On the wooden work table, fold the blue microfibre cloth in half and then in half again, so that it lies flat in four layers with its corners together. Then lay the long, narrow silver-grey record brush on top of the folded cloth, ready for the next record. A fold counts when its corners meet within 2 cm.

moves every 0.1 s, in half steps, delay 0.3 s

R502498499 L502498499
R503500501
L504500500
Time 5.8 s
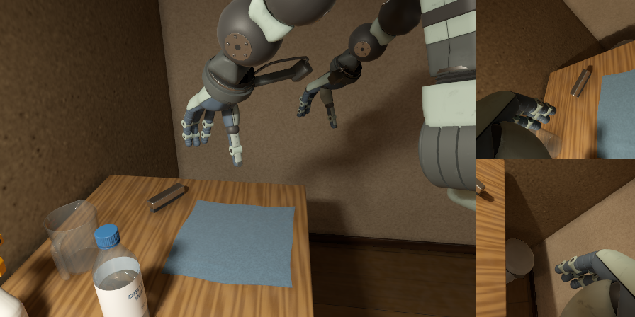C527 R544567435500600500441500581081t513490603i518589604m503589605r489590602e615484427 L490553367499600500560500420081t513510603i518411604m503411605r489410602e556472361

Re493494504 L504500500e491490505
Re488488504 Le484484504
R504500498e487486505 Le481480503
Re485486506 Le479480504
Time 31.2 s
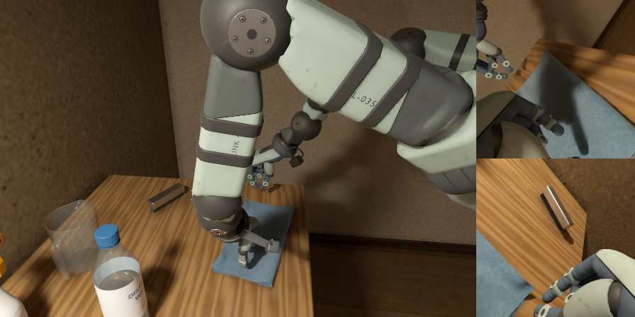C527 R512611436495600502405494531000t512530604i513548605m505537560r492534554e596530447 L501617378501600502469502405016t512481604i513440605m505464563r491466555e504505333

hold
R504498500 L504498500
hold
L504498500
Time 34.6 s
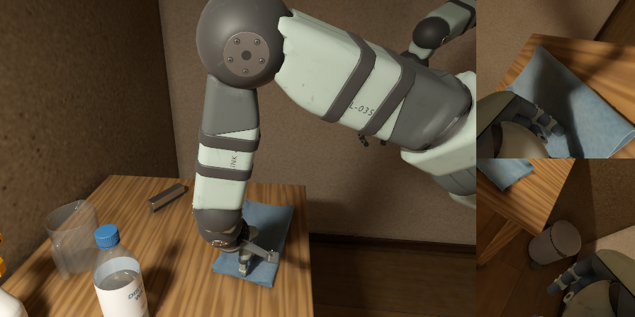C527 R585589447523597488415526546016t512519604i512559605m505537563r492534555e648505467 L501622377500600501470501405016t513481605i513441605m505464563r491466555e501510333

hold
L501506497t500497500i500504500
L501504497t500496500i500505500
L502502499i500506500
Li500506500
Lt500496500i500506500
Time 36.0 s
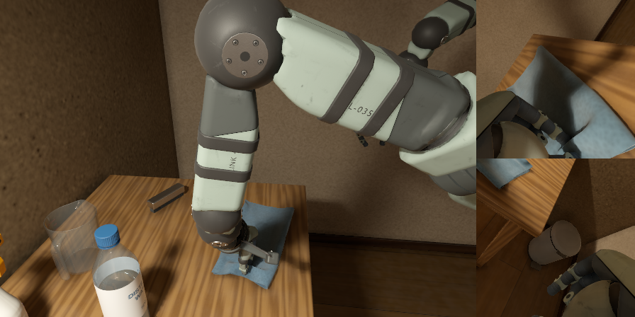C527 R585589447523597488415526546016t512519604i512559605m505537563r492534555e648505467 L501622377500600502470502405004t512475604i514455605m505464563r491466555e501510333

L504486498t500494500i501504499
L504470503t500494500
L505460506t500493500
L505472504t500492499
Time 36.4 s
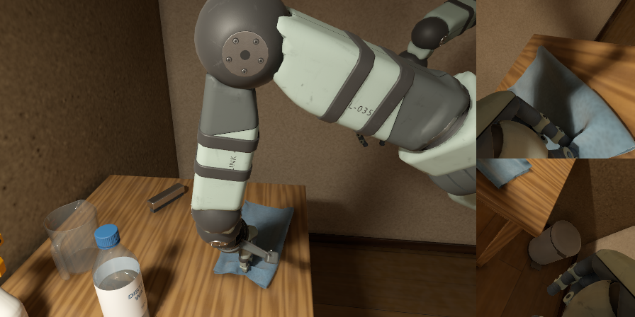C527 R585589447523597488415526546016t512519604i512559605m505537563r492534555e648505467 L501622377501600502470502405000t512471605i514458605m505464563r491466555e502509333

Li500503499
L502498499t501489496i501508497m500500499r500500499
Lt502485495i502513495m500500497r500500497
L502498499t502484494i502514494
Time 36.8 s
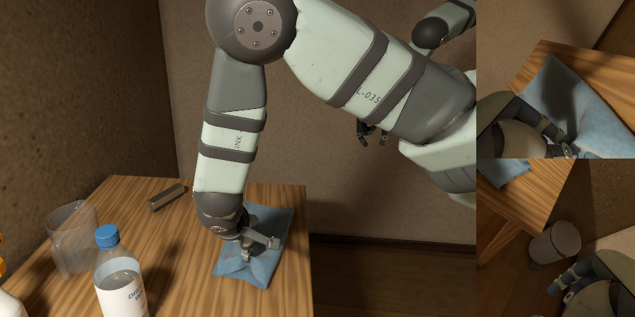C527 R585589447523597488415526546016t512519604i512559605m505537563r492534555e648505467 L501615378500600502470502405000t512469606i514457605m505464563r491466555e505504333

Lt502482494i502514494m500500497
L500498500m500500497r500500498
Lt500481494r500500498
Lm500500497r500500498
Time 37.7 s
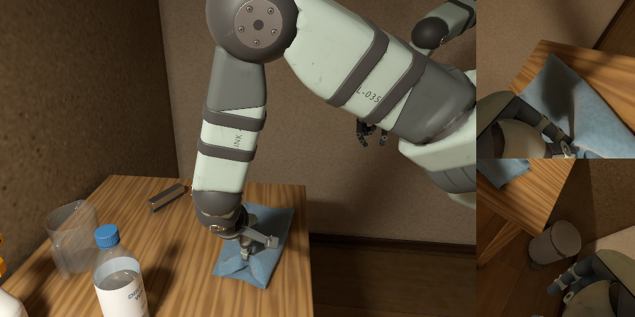C527 R585589447523597488415526546016t512519604i512559605m505537563r492534555e648505467 L501615377501600502470502405000t512468606i514457606m505463556r491466550e505504333

L500530491r500499499
L498526492r500499499
L499518494
hold
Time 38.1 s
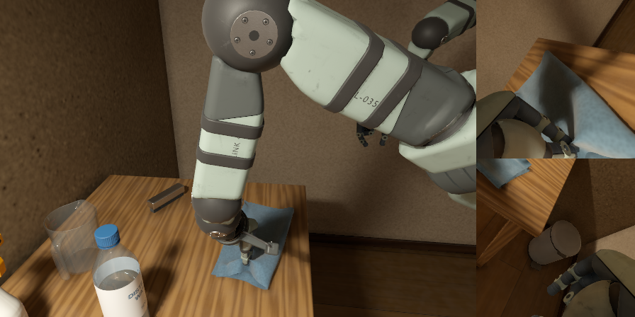C527 R585589447523597488415526546016t512519604i512559605m505537563r492534555e648505467 L501619377501600502470502405000t512467606i514457606m505463553r491465548e503506333

hold
hold
hold
L502500495
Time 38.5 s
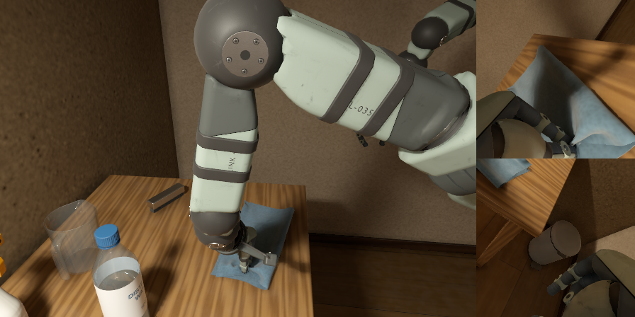C527 R585589447523597488415526546016t512519604i512559605m505537563r492534555e648505467 L500622376501600502470502405000t512467606i514457606m505462553r491464547e502510332

L500502491t502490497i501509497m500500502r500500502
L499502489t501505499i499493500m500500505r500502505
L498500488t501517499i499482500m500502507r500501506
L498500488t501519499i498478500m500501507
L500498491t501520498i499478498r500501504
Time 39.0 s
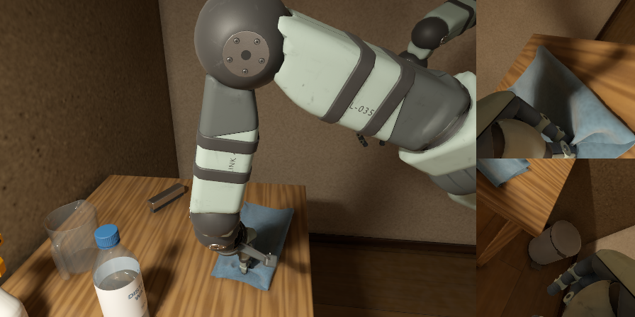C527 R585589447523597488415526546016t512519604i512559605m505537563r492534555e648505467 L500622375501600502470502405000t512467606i514456606m505462553r491464547e502510332

L502494495t501515498i500485497r500501503
L502486499t500510498i500497499m500500501
L503478501t500501500
L505476504t500488500i500510500m500500499r500500499
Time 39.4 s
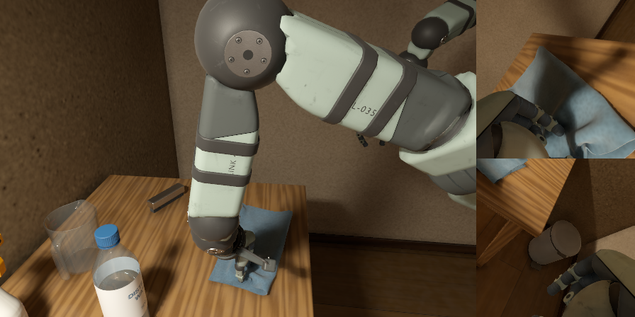C527 R585589447523597488415526546016t512519604i512559605m505537563r492534555e648505467 L499622373501600502470502405020t513483604i512437606m505464561r491465553e502510331

L504484503t500499502i500501501m500500501r500500501
Lt500498501i500501501r500500501
L502498499t500497500i500504500m500500501r500500501
Lt500499500i500501500
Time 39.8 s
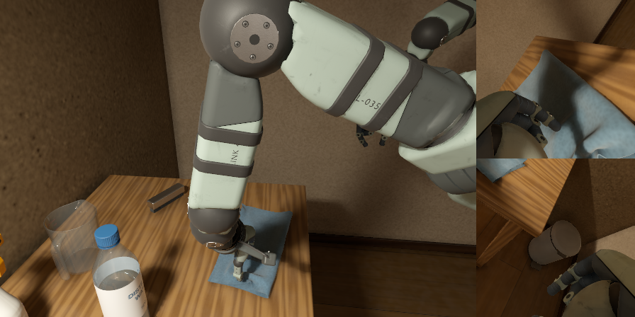C527 R585589447523597488415526546016t512519604i512559605m505537563r492534555e648505467 L499618373501600502470502405026t513488603i513435605m505464562r491466555e503506331

Li500499500
L502504490503500501500
L501512484504500500500e492520477
L500516487504500498500
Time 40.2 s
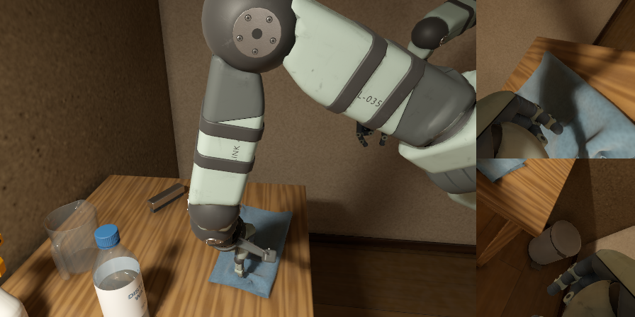C527 R585589447523597488415526546016t512519604i512559605m505537563r492534555e648505467 L499618373501600502470502405020t513484604i513438605m505464563r491466556e504506331

L500514491
L501514497
L503512501
hold
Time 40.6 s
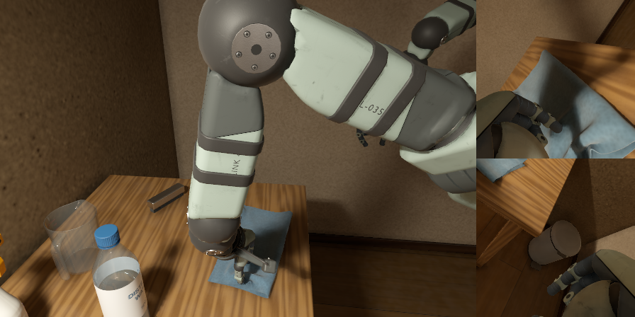C527 R585589447523597488415526546016t512519604i512559605m505537563r492534555e648505467 L499620371501600504470504405023t513486604i513436605m505464563r491466556e503509328

L504504498
hold
hold
Lt500496500i500504500
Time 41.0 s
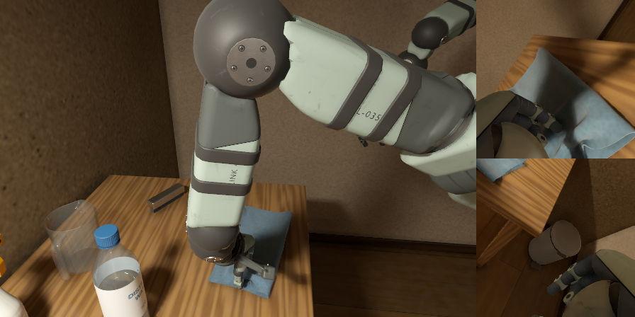C527 R585589447523597488415526546016t512519604i512559605m505537563r492534555e648505467 L499622371501600504470504405024t512486604i513436605m505464563r491466556e502511328

Lt500495500i500505500
Li500506500
Li500506500
Lt501495500i500506500
L502502499i500506500
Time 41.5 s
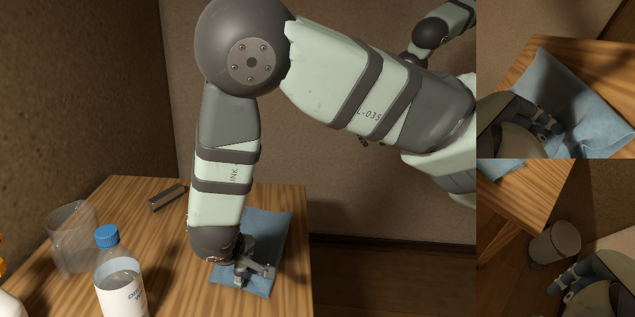C527 R585589447523597488415526546016t512519604i512559605m505537563r492534555e648505467 L499622371501600503470504405021t512485604i513439606m505464563r491466556e502511328

Li500506500
Lt500495500i500506500
Li501506500
Lt500495500i501507500
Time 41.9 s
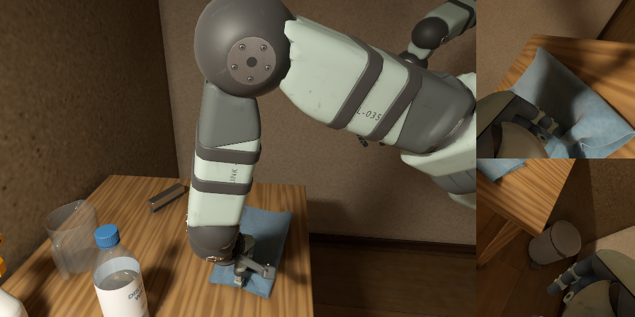C527 R585589447523597488415526546016t512519604i512559605m505537563r492534555e648505467 L499622370501600503470503405016t512483604i513445606m505464563r491466556e502510328

L502500499t501494500i501507500
Li501507499
Lt500494500i501508498
Lt500494500
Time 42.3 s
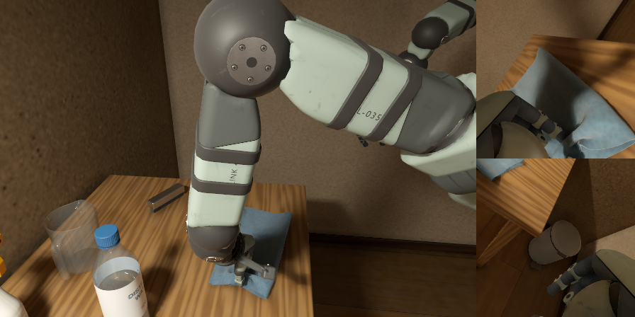C527 R585589447523597488415526546016t512519604i512559605m505537563r492534555e648505467 L499622370501600504470504405009t512480605i513452606m505464563r491466556e502510328

Lt500494500
L502498499t500494499
L502494499t500493499
L503490501t500493499
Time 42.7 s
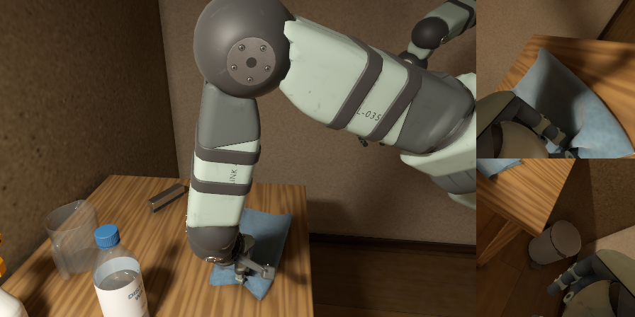C527 R585589447523597488415526546016t512519604i512559605m505537563r492534555e648505467 L499622370501600504470504405000t512474605i514460605m505464563r491466556e502510328

L504478503
L505462504t501495499i501503499
L505462504t501491497i501508497m500500498r500500498
L504480503t502487496i502513495m500500497
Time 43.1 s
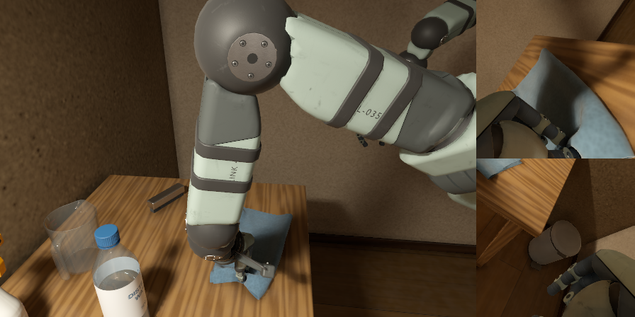C527 R584589447523597488415526546016t512519604i512559605m505537563r492534555e648505467 L499621371502600504470504405000t512472605i514458605m505464563r491466556e502510328

Lt502486495r500500497
Lm500500497
Li500513494m500500497r500500498
Lr500500498
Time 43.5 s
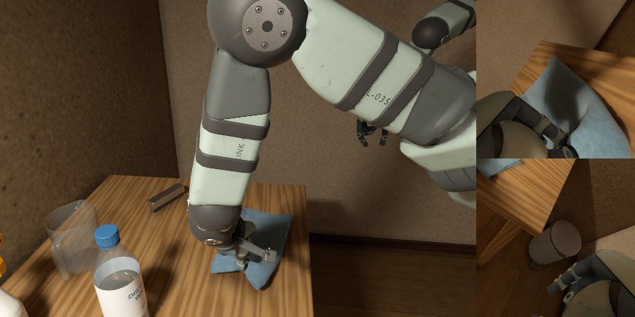C527 R585589447523597488415526546016t512519604i512559605m505537563r492534555e648505467 L499615371501600504470504405000t512471605i516459605m505464560r491466554e505504328

Lm500500497r500500498
Lr500500498
Lm500500497r500500498
L507488514496500502500r500499498
L513474534488500504500m500499498r500499498
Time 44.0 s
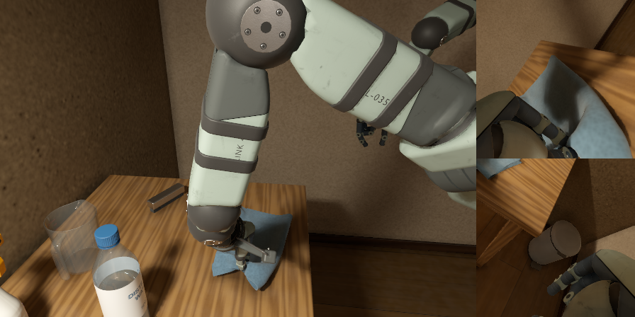C527 R585589447523597488415526546016t512519604i512559605m505537563r492534555e648505467 L499615371501600504470504405000t511471605i514459605m505464556r492466551e505504328

L518462552485500506500r500499498
L523456565485500506500m500499499
L524460564487500505500r500499499
L522466559490500503500r500499499
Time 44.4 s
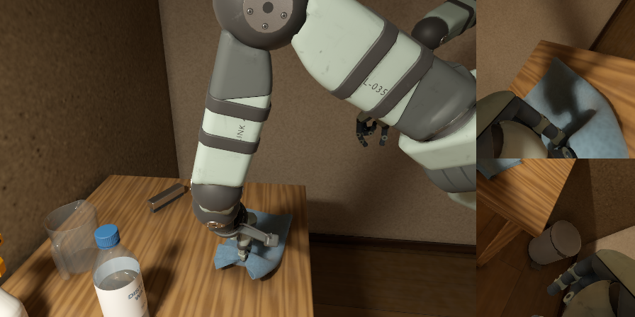C527 R584589447523597488415526546016t512519604i512559605m505537563r492534555e648505467 L501612376500600498470498405000t511471605i514459605m505463554r491465549e506501332

L517472550492500502500
L513478538495500503500
L509488522
hold
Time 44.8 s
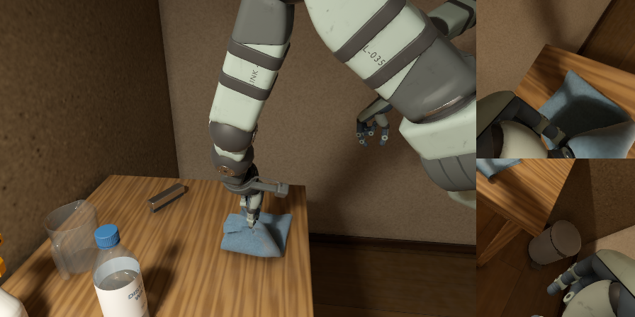C527 R585589447523597488415526546016t512519604i512559605m505537563r492534555e648505467 L505603390497599489470489405000t511471605i514459605m505462553r491464547e513492345

hold
L501498497
hold
L502498499
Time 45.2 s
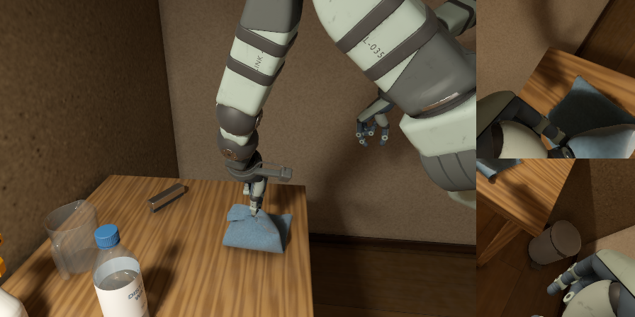C527 R585589447523597488415526546016t512519604i512559605m505537563r492534555e648505467 L506601394496599487470487405000t511471605i514459605m505462553r491464547e516489349

hold
L501498497
hold
L502498499
hold
L503502505498500501500
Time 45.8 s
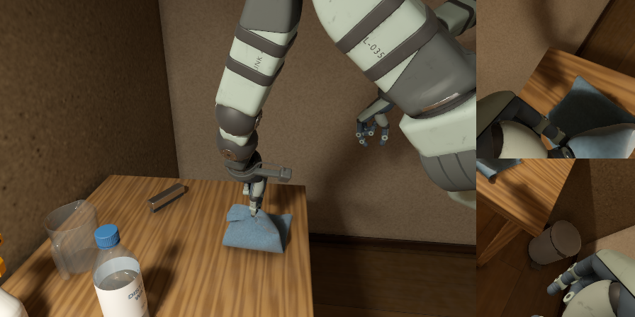C527 R585589447523597488415526546016t512519604i512559605m505537563r492534555e648505467 L506601394496599488470487405000t511471605i514459605m505462553r491464547e516489349

L508510520492500502500
L512520536487500505500
L513530547485500506500
L515536551485500506500
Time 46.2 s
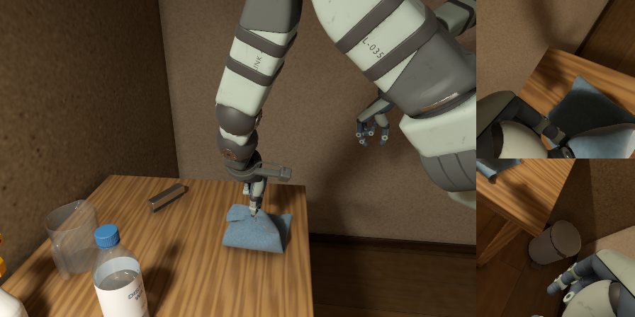C527 R585589447523597488415526546016t512519604i512559605m505537563r492534555e648505467 L506602395496599486470486406000t511471605i514459605m505462553r491464547e516489350

L515542546487500505500
L516544539488500504500
L511540530493500504500
L509534522495500503500
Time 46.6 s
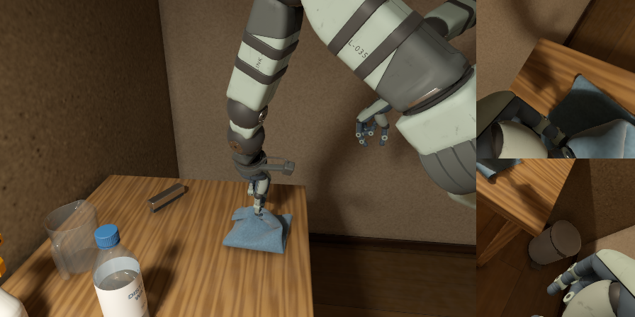C527 R585589447523597488415526546016t512519604i512559605m505537563r492534555e648505467 L509609405492596475471474408000t511471605i514459605m505462553r491464547e518493365

L507526517495500503500
L504518512
hold
L502502499
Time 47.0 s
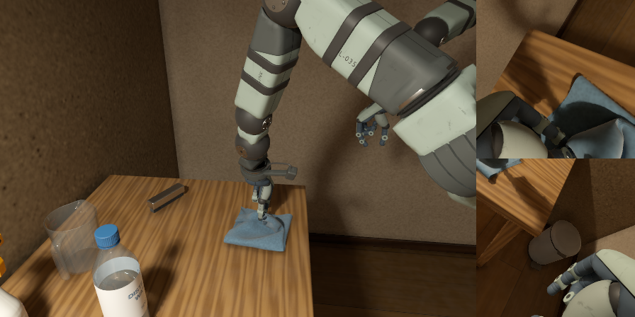C527 R585589447523597488415526546016t512519604i512559605m505537563r492534555e648505467 L511618412490595469471467410000t511471605i514459605m505462553r491464547e519500376

hold
hold
L502498499
Li502512495
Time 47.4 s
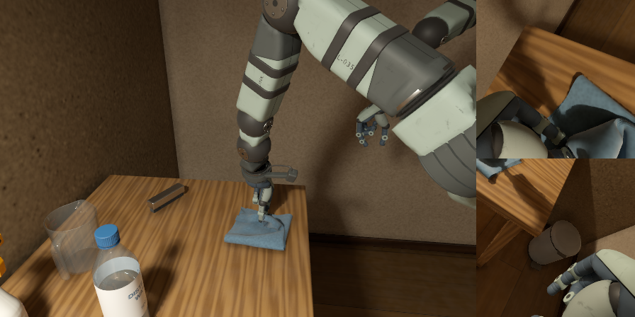C527 R585589447523597488415526546016t512519604i512559605m505537563r492534555e648505467 L511620413490594468471467410000t511471605i514459605m505462553r491464547e520502379

L502496504t502492498i501504498m500500502r500501502
L505496509t502503499i499491500m500500505r500501504
L506494511t501509500i497480501m500502507r500500506
L506490511498500501500t501511500i497482500m500501507r500500506
L505480513i498488500m500501504r500501504
L504470507504500498500t500503500i500497500r500501503
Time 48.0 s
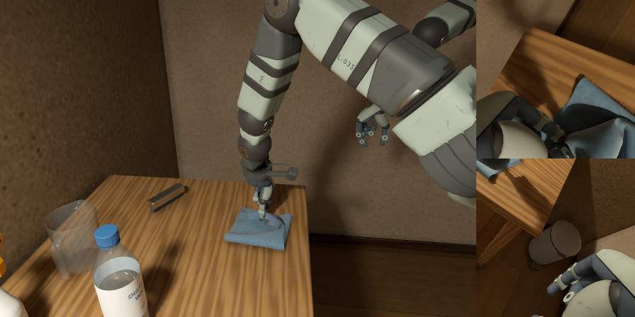C527 R585589447523597488415526546016t512519604i512559605m505537563r492534555e648505467 L512619414490594468471467410000t512471604i515455605m505463556r491465550e520502379

L497458490518500495500m500499501
L490456469531500490500
L487472453536500488500
L487490448536500488500
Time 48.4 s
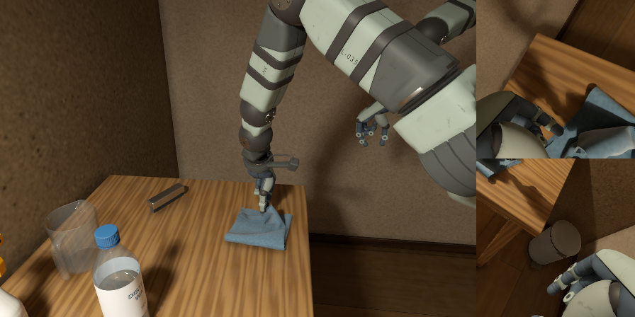C527 R585589448523597488415526546016t512519604i512559605m505537563r492534555e648505467 L513614417491595470471469409016t513481604i513440605m505464561r492466555e522500379

L488498455528500490500
L490502464521500493500
L497502481512500496500
L502498495504500498500
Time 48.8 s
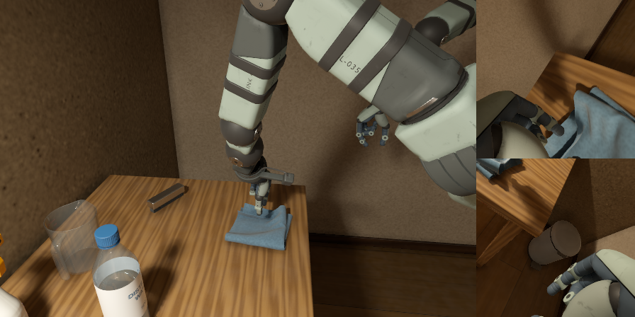C527 R585589447523597488415526546016t512519604i512559605m505537563r492534555e648505467 L510609407499600496470496405016t513481604i513440606m505463562r492466555e512498359

L502498499
hold
hold
L499500503
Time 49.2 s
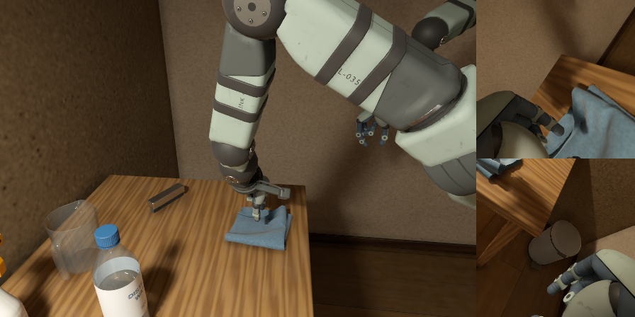C527 R585589447523597488415526546016t512519604i512559605m505537563r492534555e648505467 L509610404501600504470504405016t513481604i513440606m505463562r492466555e507501351

L486508525504500498500
L475518547506500499500
L473526548506500499500
L480530540505500497500
L490530523
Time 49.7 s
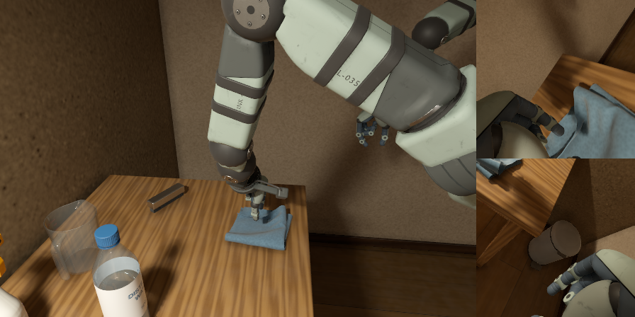C527 R585589447523597488415526546016t512519604i512559605m505537563r492534555e648505467 L507610407502600505470505405016t513481604i513440606m505463562r492466555e506503352

L497528508
L501514502
L503504501501500502500
hold
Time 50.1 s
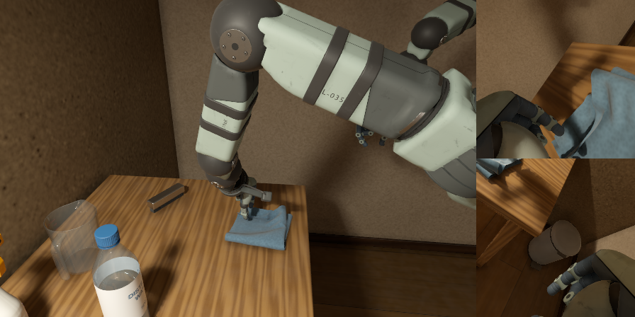C527 R584589447523597488415526546016t512519604i512559605m505537563r492534555e648505467 L502617415504600508470509405016t513481604i513440606m505463562r492466555e503512357

hold
L503498501t500498500i500503500
L503498505t500495500i500506500
L505498509t500495500i500506500
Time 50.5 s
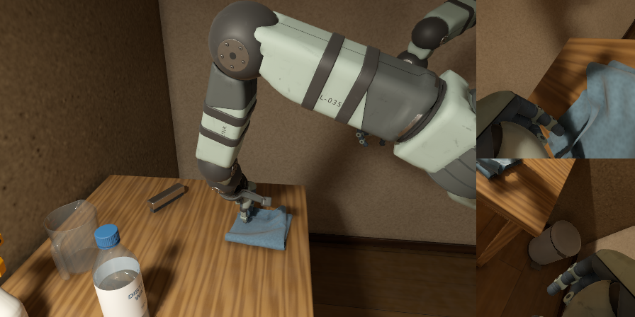C527 R585589447523597488415526546016t512519604i512559605m505537563r492534555e648505467 L502619416503600509470509405016t513481604i513440606m505463562r492466555e502514358

L505498509t500495500i500507500
L505498506498500501500t500496500i500507500
L505498504496500502500t500496500i501507500
L503498505495500503500t500496500i501507500
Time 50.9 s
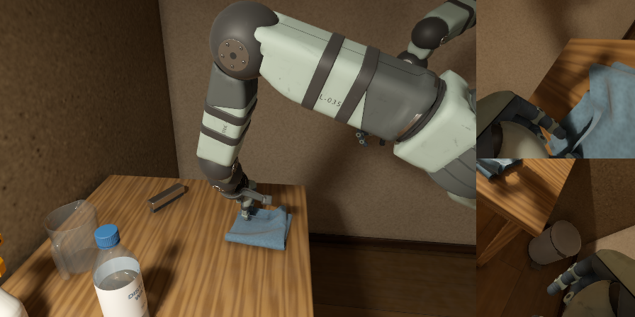C527 R585589447523597488415526546016t512519604i512559605m505537563r492534555e648505467 L503619417503600509470509405009t513476605i513446606m505463562r492466555e503514359

L504498507490500503500t500495500i501507499
L506498511485500506500t500495500
L506498512477500508500t500495500
L507498514475500509500t500495500i501504499
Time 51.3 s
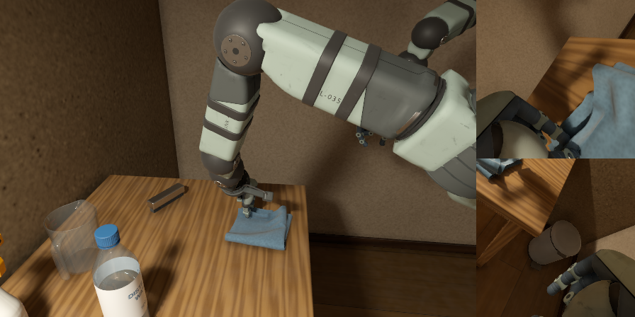C527 R585589447523597488415526546016t512519604i512559605m505537563r492534555e648505467 L503619419501600505470505405001t513472605i514453606m505463562r492466555e504513361

L507496514477500508500t500494500
L505496509485500506500t500493499i501505498
Lt500492499i501506498
Lt500493498
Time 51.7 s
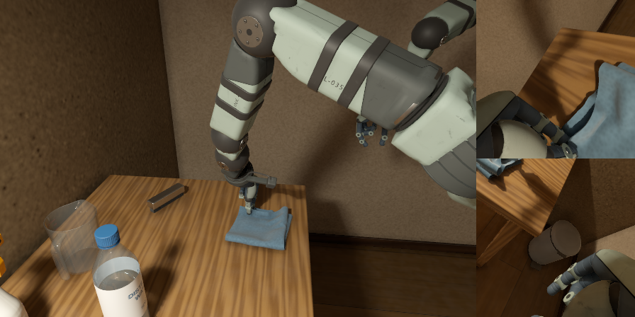C527 R585589447523597488415526546016t512519604i512559605m505537563r492534555e648505467 L504619421496599488470488405000t513468605i514456606m505463562r492466556e509509370

Lt500490496i501511496m500500499r500500498
Lt501486494i502516494m500500497
Lr500500497
L502500499m500500497
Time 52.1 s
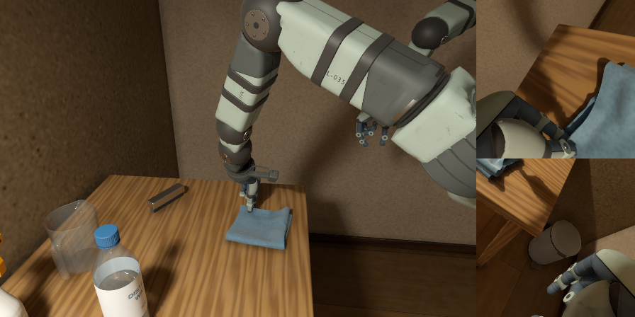C527 R585589447523597488415526546016t512519604i512559605m505537563r492534555e648505467 L504619422495599484470483406000t513466606i514454606m505463562r492466555e512508374

L502502499m500500497r500500498
Lr500500498
Lm500500497r500500498
Lr500500498
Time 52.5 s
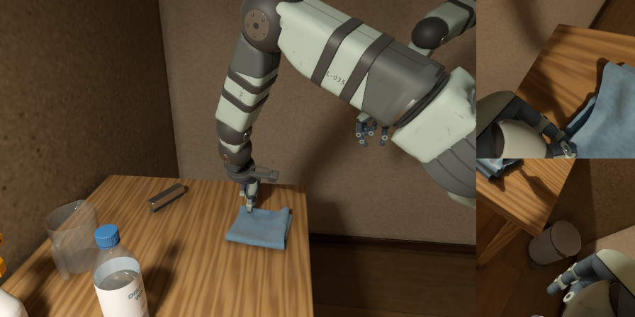C527 R585589447523597488415526546016t512519604i512559605m505537563r492534555e648505467 L504619422495599484470483406000t513467605i514456606m505463559r492466552e512508374

Lm500500498r500500498
L503498501m500500498r500499498
L503498505m500500498r500499498
L504500507r500499498
L505500504m500499499
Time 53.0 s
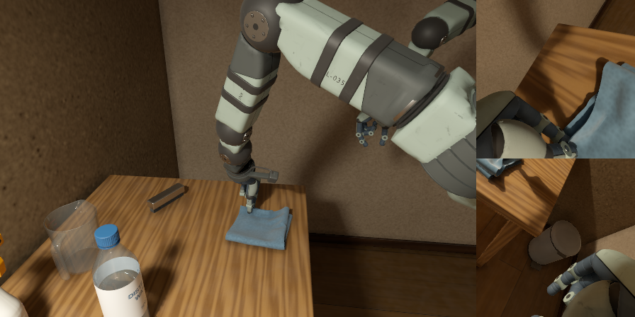C527 R585589447523597488415526546016t512519604i512559605m505537563r492534555e648505467 L504620422495599484470483406000t513467605i514456606m505463555r492466550e512508374

L504500503r500499499
hold
hold
L502498499
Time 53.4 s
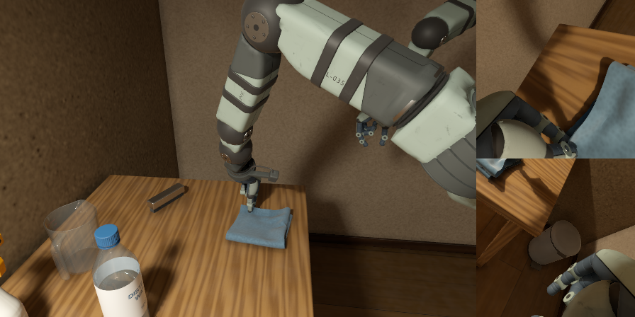C527 R585589447523597488415526546016t512519604i512559605m505537563r492534555e648505467 L505620423495599484470483406000t513467605i514456606m505463553r492465547e512508375

hold
L503498501506500499500t501486495i502512495
L502498504516500496500t500495497i500503498m500501504r500501503
L502498504525500491500t500505499i499493500m500501507r500502506
L502500508528500490500t500508499i498490499m500500506r500501505e463530459
L499500512528500490500t500509500i499490500r500501505
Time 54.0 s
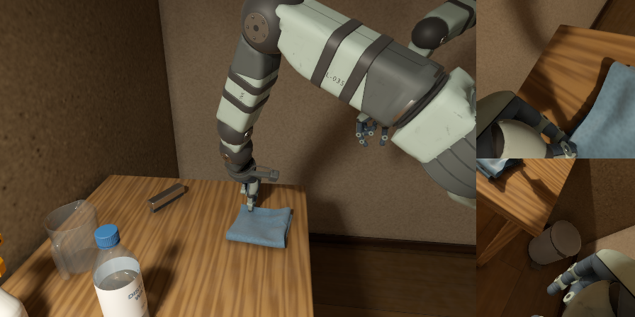C527 R585589447523597488415526546016t512519604i512559605m505537563r492534555e648505467 L505620424495599486470485406000t513467605i514456606m505462553r491464547e512509374

L496500513525500491500t500506500i499494500m500500502r500501504
L498500514518500495500t500502500
L500502513510500497500
L500502509506500499500m500500501
